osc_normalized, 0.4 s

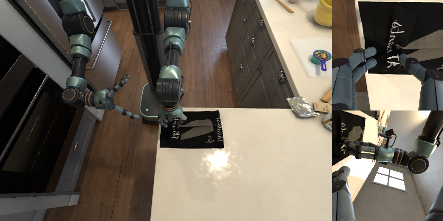R 575 59 1112, 3 100 -8, -33 9 94, 126, tips 0 -78 144, 12 104 128, -12 103 128. L 600 200 979, 4 0 -100, 0 100 0, 40, tips 0 29 145, 12 -28 147, -12 -28 146. Camera 859 242 1586, -47 -11 -88, -6 99 -9

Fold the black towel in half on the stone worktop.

[0.000, 0.000, 0.000, 0.000, 0.000, 0.000, -1.00, 0.000, 0.000, 0.000, 0.000, 0.000, 0.000, 0.000, 0.000, 0.000, 0.005, 0.019, 0.052, 0.000, 0.000, 0.000, 0.36, 0.000, 0.000, 0.000, 0.000, 0.000, 0.000, 0.000, 0.000, 0.000]
